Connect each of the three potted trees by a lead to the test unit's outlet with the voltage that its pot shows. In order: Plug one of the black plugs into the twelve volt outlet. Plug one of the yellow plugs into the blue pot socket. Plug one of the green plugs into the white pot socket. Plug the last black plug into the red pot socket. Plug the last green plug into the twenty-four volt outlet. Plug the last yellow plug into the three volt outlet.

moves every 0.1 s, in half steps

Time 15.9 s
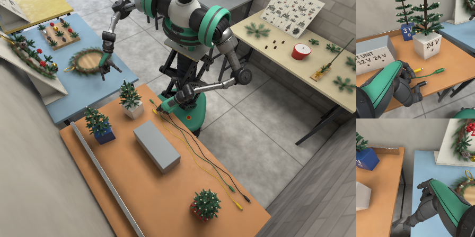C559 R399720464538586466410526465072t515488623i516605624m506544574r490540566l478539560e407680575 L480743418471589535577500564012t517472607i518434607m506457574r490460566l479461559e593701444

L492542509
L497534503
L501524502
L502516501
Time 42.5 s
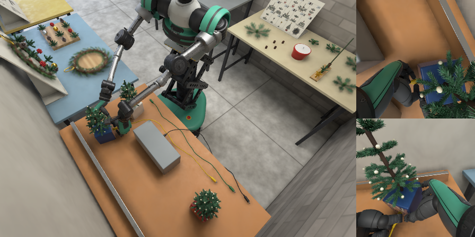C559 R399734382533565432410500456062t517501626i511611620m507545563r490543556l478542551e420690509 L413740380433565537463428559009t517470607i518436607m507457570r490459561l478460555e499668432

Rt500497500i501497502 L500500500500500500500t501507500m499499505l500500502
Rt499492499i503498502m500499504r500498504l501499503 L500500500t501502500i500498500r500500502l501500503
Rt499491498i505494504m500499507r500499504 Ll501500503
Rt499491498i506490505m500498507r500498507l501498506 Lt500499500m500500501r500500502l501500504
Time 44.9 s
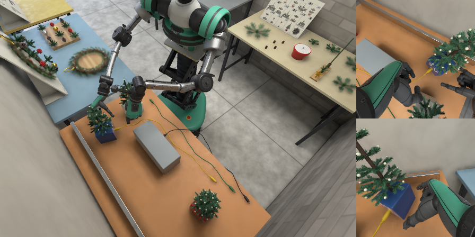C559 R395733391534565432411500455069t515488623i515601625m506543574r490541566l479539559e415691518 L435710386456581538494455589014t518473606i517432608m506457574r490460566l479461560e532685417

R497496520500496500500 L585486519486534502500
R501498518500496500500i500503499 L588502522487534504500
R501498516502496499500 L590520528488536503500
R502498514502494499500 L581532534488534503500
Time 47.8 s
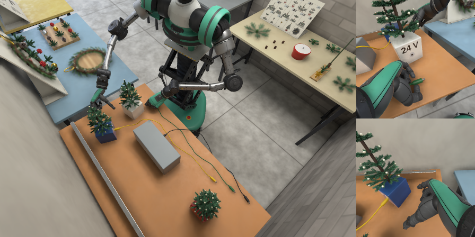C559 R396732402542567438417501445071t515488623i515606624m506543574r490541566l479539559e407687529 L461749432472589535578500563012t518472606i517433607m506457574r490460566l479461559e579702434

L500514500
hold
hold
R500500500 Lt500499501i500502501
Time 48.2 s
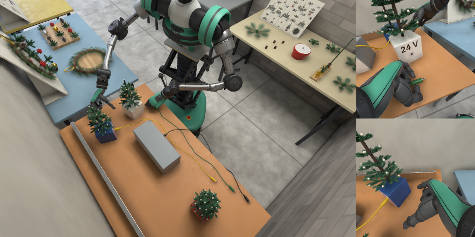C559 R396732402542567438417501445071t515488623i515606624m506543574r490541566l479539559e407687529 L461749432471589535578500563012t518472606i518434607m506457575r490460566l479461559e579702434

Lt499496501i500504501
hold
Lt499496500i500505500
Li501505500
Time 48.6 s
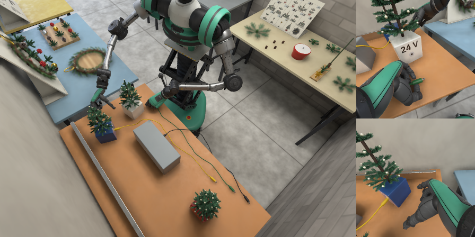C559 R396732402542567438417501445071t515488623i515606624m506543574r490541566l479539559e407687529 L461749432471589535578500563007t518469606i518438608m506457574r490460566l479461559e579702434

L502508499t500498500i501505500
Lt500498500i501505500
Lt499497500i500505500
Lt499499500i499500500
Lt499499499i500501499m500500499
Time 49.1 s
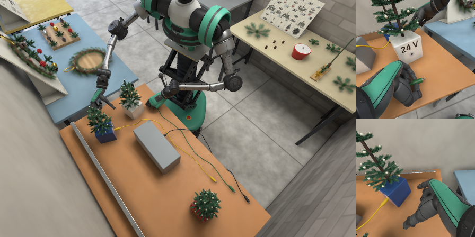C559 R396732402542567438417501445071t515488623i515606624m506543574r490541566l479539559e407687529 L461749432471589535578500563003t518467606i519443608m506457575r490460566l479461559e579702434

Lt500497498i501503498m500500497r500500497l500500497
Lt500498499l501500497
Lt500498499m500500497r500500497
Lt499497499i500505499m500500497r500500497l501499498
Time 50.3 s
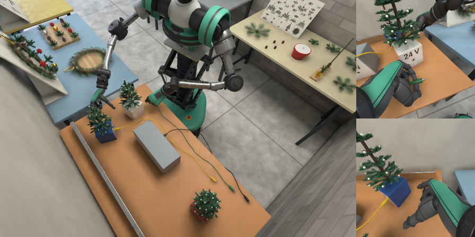C559 R396732402542567438417501445071t515488623i515606624m506543574r490541566l479539559e407687529 L461741432472589535578500563001t518466606i520444608m507456564r490459557l478459552e580700432

L501484502
L501494502m500499499r500498499
hold
hold
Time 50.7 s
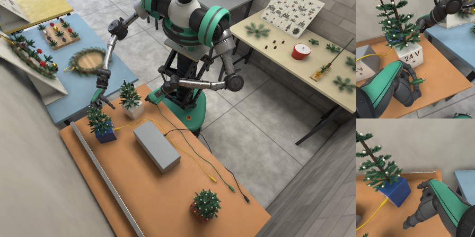C559 R396732402542567438417501445071t515488623i515606624m506543574r490541566l479539559e407687529 L461739432472589535578500563001t518466606i520444608m506455563r490457556l478458551e580700432

R504500507500498500500 L498496501505488494500
R510502512502496499500 L496494501511474488500
R510500514504494499500 L497492503513468488500t501491495i500509494
R511496516504494499500 L499492502513466488500
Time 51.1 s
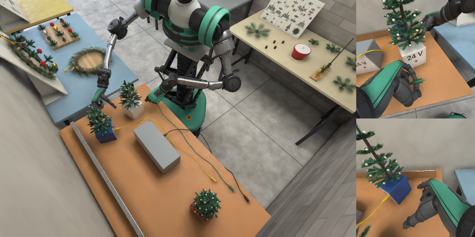C559 R398732404544567440418502443071t515488623i515606624m506543574r490541566l479539559e406686531 L461738433472589537567491574001t518466606i519444608m506455563r490457556l478458551e576703434

R511494517502494501500 L498494501513466488500
R516494518502492501500 L496494501514466490500t501491496i502509495
R518492520502490499500 L494492500514466490500t501489495i502510494
R520490519502488499500 L496492501514468492500t501490496i502509495e471514508
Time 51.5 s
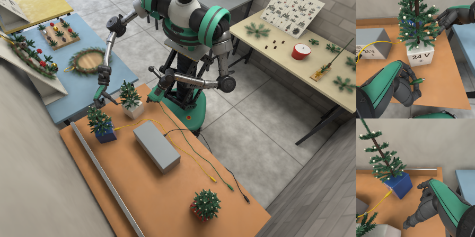C559 R400731408546569444421503439071t515488623i515606624m506543574r490541566l479539559e404685535 L460736433469587538547479586001t518466606i519444608m506455563r490457556l478458551e570708437

R523492522502488499500 L496494499513468494500t501489495i502510494e474512510
R527494528500488500500 L496496499513466494500t501490495
R527500529500488500500 L496496499513466494500t501492496i501508496
R526506530501488502500 L496496501513466496500
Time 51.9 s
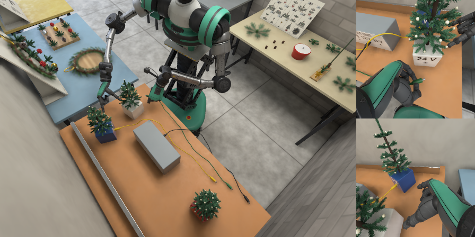C559 R406730414551569449427503432071t515488623i515606624m506543574r490541566l479539559e403682540 L459735432462584539520467592001t518466606i519444608m506455563r490457556l478458551e565711440

R529508527498490501500 L494498502513466496500
R531510526498490501500 L494498502513466496500
R531512528501490502500 L494500502514466498500
R533514526500490500500 L494502502513464500500
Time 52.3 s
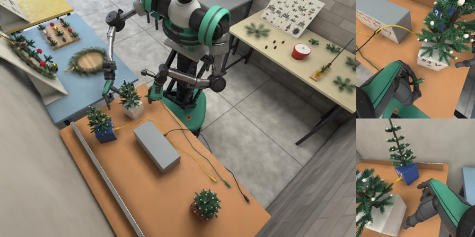C559 R413732421554570452432502426071t515488623i515606624m506543574r490541566l479539559e402682545 L457735433453581536495457590001t518466606i518444608m506455563r490457556l478458551e559714444

R530514523498492501500 L493502504511464501500e481510520
R528514517498492501500 L493502504511466501500
R526514511498494501500 L493504504511466503500
R524512503498494501500 L493506506511464503500
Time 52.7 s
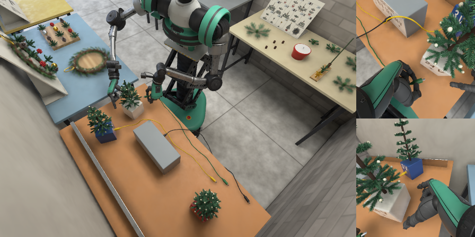C559 R418735425556569454436501423071t515488623i515606624m506543574r490541566l479539559e403683548 L456735433445577531475450583001t518466606i518444608m506455563r490457556l478458551e555717449

R524506495 L494508508509464503500
R522502489 L494508508510464505500
R519500486 L494508508508464506500
R516498485 L493510510508464506500e492506515
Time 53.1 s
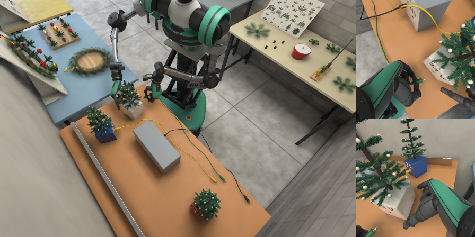C559 R423736423557569455438500422071t515488623i515606624m506543574r490541566l479539559e404685547 L454737434434573518454442567001t518466606i518444608m506455563r490457556l478458551e551719457

R513498488501500502500 L491512511509464508500e496502501
R512498490 L492512509507464508500e495504512
R512498490 L494510508504468507500
R510500493 L494510508504472505500
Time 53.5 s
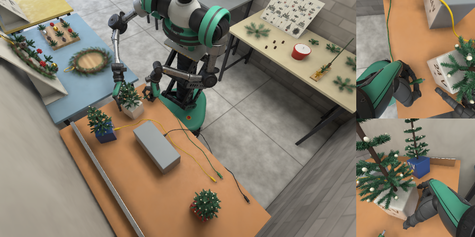C559 R426736421556570455438500421071t515488623i515606624m506543574r490541566l479539559e405687545 L452739435427568503442436550001t518466606i518444608m506455563r490457556l478458551e550720460

R508500493 L489506499504480505500
R508498493 L486502487503490503500
R507498494 L484498482501496502500
R507500496 L484498482
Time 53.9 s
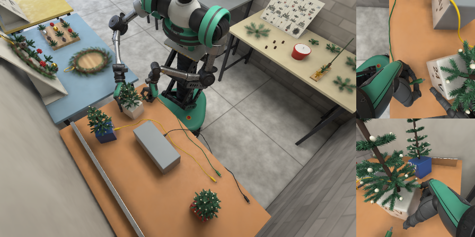C559 R428736419556570455438500422071t515488623i515606624m506543574r490541566l479539559e406688543 L449740434425566497439433543001t518466606i518444608m506455563r490457556l478458551e547720462

L490498488
R504500499
Rt501500500
hold
Ri501498501
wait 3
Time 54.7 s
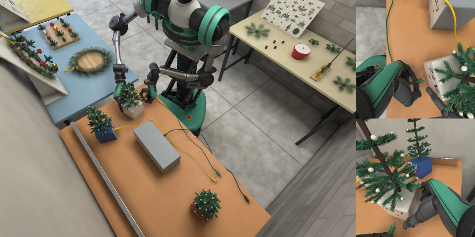C559 R428736419556569455438500422072t515488623i515606623m506543574r490541566l479539559e406689543 L447740432425566496439433543001t518466606i518444608m506455563r490457556l478458551e545720461

hold
hold
Ri501498501
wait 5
Rt500508502 L498500494
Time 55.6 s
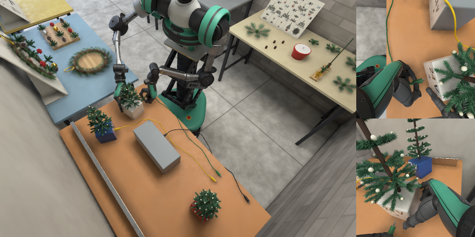C559 R428736419556569455438500422072t515488623i515606624m506543574r490541566l479539559e406689543 L447740432425566496439433543001t518466606i518444608m506455563r490457556l478458551e545720461

Rt500510501i500499500 L499502488
Rt500505502i500498501
Rt500513503i500485504m500500498r500500498l500500499
Rt500525503i501471505m500500497r500500497l500500497 L500498500
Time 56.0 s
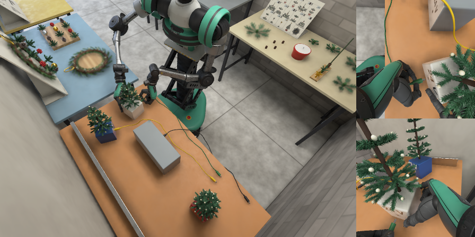C559 R428736419556569455438500422066t515492624i514604624m506543573r490541565l479539559e406689543 L447740430425566496439433543001t518466606i518444608m506455563r490457556l478458551e545720461

Rt501538502i502463504m500500497
Rm500500497r500500497
Rt502537499i502464503m500500497r500500497l501501498
Ri502465503m500500497l501501498
Rm500500497r500500497l501501498
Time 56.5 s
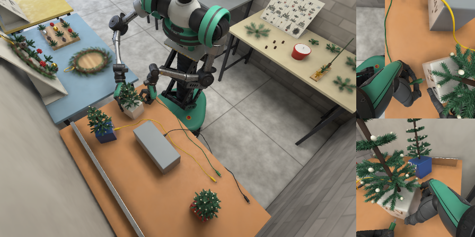C559 R428736419556569455438500422060t515497625i514600625m507543569r490541561l479540555e406689543 L447740430425566496439433543001t518466606i518444608m506455563r490457556l478458551e545720461

hold
Rm500500497r500501497l500500498 L499500496501500498500
L498500492503502497500
Rm500500497r500501497l500500498 L495500491
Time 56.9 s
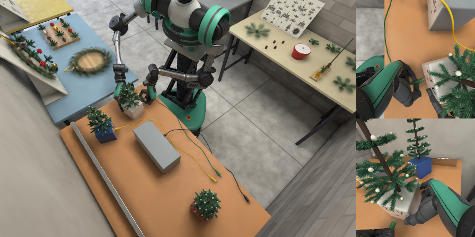C559 R428736419556569455437499422060t515496624i514600625m507543566r490541558l479541553e406689543 L447740430426567497439434543001t518466606i518444608m506455563r490457556l478458551e544720460

L496500493502500499500
L496498493
Rm500501499r500501499l500501499 L493498492
L493498492
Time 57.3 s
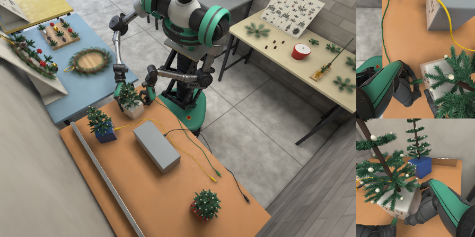C559 R428736419556569455437499422061t515496624i514600625m507544564r490542557l478541551e406689543 L445740428426567498439433542001t518466606i518444608m506455563r490457556l478458551e542719459

L493498492
L493496490t501489495i502511494
L492496488t502488494i503512493
L490498486t502486493i503514492
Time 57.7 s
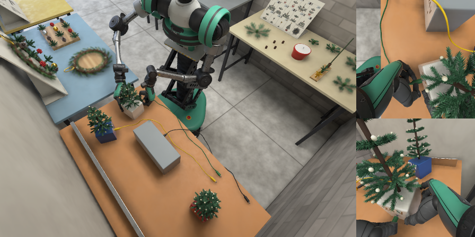C559 R428736419556570455437499422061t515497624i514600625m507544563r490543556l478542551e406689543 L445740427426567498438434542001t516465606i518444608m506455563r490457556l478458551e541719459

L487498485t503484492i503515490
L487498485t504483491i504517489
L488498487t504482490i504518488e490494486
L487498485
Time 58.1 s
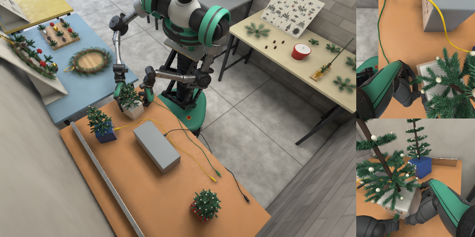C559 R428736419556570455437499422060t515497625i514601625m507544563r490543556l478542551e406689543 L443740425426567498438433542001t515465606i518443608m506455563r490457556l478458551e540718457

L487498483
hold
Rt500534499
L496498495
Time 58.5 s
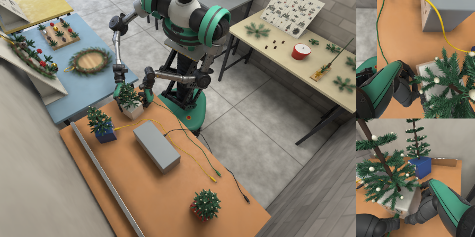C559 R427736419556570455437499422060t515498625i514602625m507544563r490543556l478542551e406689543 L443740424426567498438433542000t514465605i518443608m506455563r490457556l478458551e539718457

L499500498
L500500500
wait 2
Rt500517501i502482504 Lt504485492i503515490m500500501r499500501
Rt500499500i500499500 Lt503494498i501505495m500501505r499500503l501502502
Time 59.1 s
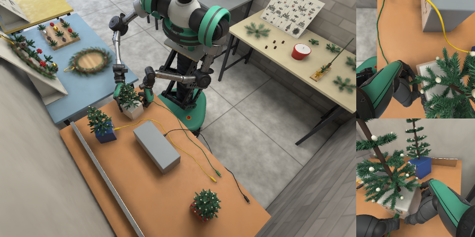C559 R427736419556569455437500422061t515498625i514604624m507544563r490542556l478542551e406689543 L443740425426567498439433542000t515465606i519444608m506455563r490457556l478458551e540718457

Ri500499500 Lt502504500i499493498m500501509r500502507l500501505
Rt500498500i500499500 Lt502508502i498489500m500499508r500503508l500502505
Rt500498500i500499501 Lt502510503i498489501m500502505l500501504
Rt500497500i500499501 Lt501507501i499493501m500501503l500500502
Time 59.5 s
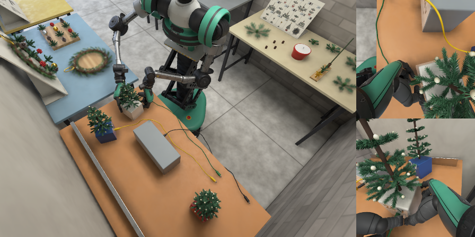C559 R428736419556569455438500422066t515495624i513608622m507544563r490543556l478542551e406689543 L442740424426567498439433542013t517473608i517433608m507457572r490460564l478461557e540718457

Rt500493499i501499501m500499504r500500503l500499503 Lt501502499i500498500m500501502r500500502l501500502
Rt500493499i502497502m500500506r500499504 Lt500500499
Ri503495502m500500506r500497504l501498506 Li500501500l501500502
Ri503495502m500500506r500498505
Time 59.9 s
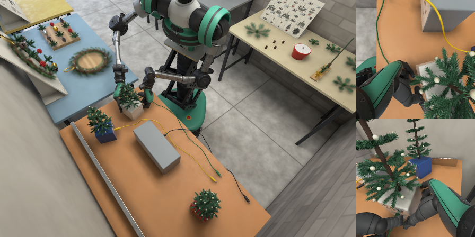C559 R428736419556569455438500422073t515488623i514609622m507544569r490541560l478540554e406689543 L442740424426567498439433542015t517474607i517432608m507457574r490460566l479461558e540718457

Ri503494503m500499505r500499505l500500503
Ri503495502l500500502
R500498508i503495502m500500502r500500502l500500502 L509496503m500499501
R485496521r500500502 L520492511
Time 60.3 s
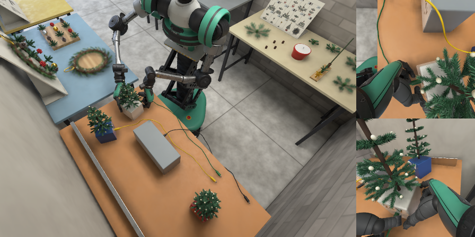C559 R427736420556569455438500422072t515488623i516606624m507543574r490540565l478539559e406688544 L444740425426567498439433542015t517474607i517432608m507456574r490460566l479460559e540718457

R467492537502500501500i502495502 L533486520
R453490551509502502500i500496501 L541482527499502498500
R467488564516506504500i499500500 L547474517497508497500
R502486572526508505500i498503499 L553464497494516495500
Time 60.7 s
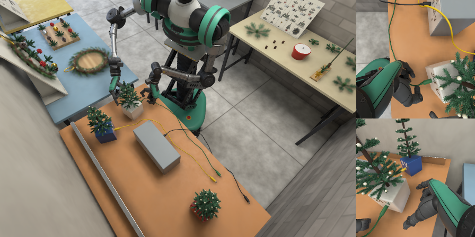C559 R420734430554573458436504423069t515488623i517602625m507543574r490540566l478539559e402682552 L451736429426568499439434545015t517474607i517432608m507456575r490460566l479460559e547720459

R542484571531510506500i498504499 L560460478492520494500e549492467
R570482561529508508500 L565462464493524496500e555488461
R589484547528508509500 L565470458495524497500e563486465
R599486531524506510500 L565478458496524499500
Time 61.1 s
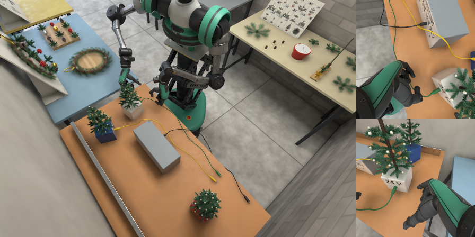C559 R435731445546585473429516431071t515488623i515604624m507543574r490540566l478539559e402680557 L467728422429570509447439559015t517474607i517432608m507456575r490460566l479460559e559717452

R603484516520506511500 L567480459496524499500
R605484502515506510500 L572484462496524501500
R604486486512506511500 L575490463496524501500
R602488470508508512500 L576494467496524501500
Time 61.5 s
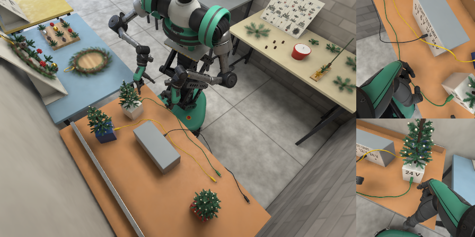C559 R454729446539590479425517436071t515488623i515604624m507543574r490540566l478539559e405688543 L481725416431570518457441568015t517474607i517432608m507456575r490460566l479460559e576713450

R594490451504510513500 L577496471497524503500
R581494435498512513500e544510372 L578498475497522503500e590460522
R564498421491514513500e534478375 L581498478495520504500e584460531
R544502410485516513500e531460385 L580494481493520506500
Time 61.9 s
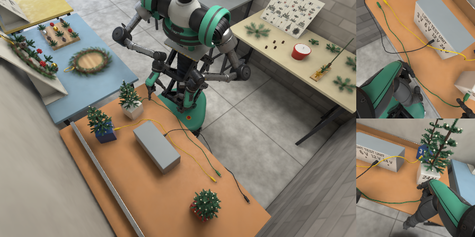C559 R473728430526593473418507444071t515488623i515604624m507543574r490540566l478539559e415690517 L501724410434569529473442577015t517474607i517432608m507456575r490460566l479460559e595705455

R527508407482518509500e531452399 L577490484493520506500
R510510407479518508500e531448416 L569486486493518506500
R501510418481516506500e531460437 L559486489493514504500
R498510436483512505500e529476456 L549488490493510504500
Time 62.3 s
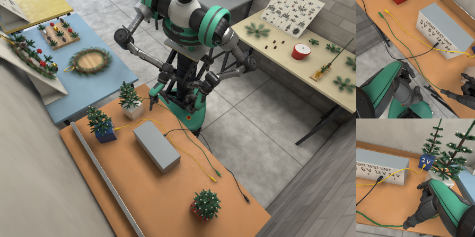C559 R475730411516589457411495455071t515488623i515604624m507543574r490540566l478539559e423680498 L516721408435568533485446583015t517474607i517432608m507456575r490460566l479460559e605699466

R496508459488508503500e519484473 L532490495495506504500
R497504482 L514496498
L502498499
hold
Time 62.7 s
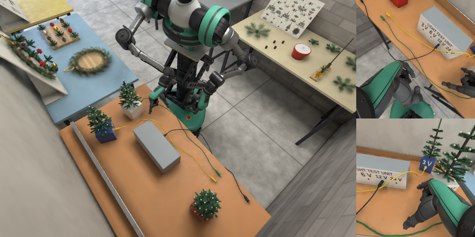C559 R475731407514587454410492457071t515488623i515604624m507543574r490540566l478539559e426678494 L519720407435568533488447584015t517474607i517432608m507456575r490460566l479460559e607698470

hold
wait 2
B501502500
B501507500
B502514501
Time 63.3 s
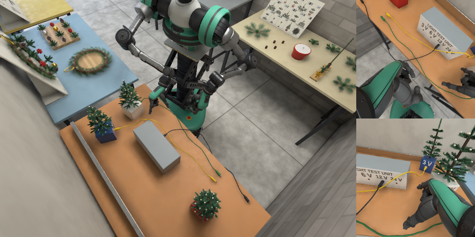C559 R475731406515587454410492457071t515488623i515604624m507543574r490540566l478539559e427678493 L519720407435568533487447584015t517474607i517432608m507456575r490460566l479460559e608698469

B503520501
B504525501
B505530501
B506535502
